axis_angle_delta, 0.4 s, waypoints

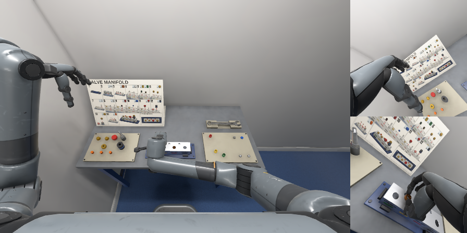R 455 89 76, -1 -1 -100, 100 -3 -1, 5, tips 16 31 107, 25 58 109, 6 45 64, -13 42 56. L 491 356 437, 0 0 -100, -100 0 0, 96, tips 17 13 122, 29 -106 123, 6 -107 125, -18 -107 121. Base. Head 0 52. Camera 126 0 752, 62 0 -78, 0 -100 0

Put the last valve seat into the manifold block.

right position: -0.2 2.7 -1.2; rotation: 0.30 -0.30 0.91 1.7; gripper: 0.0; thumb: 0.2 0.9 -0.4; index: -0.1 -1.0 -0.6; middle: 0.0 0.0 0.0; ring: 0.0 0.1 0.0
left position: 0.0 0.0 0.0
base: 0.0 0.0 0.0
head: 0.1 0.0
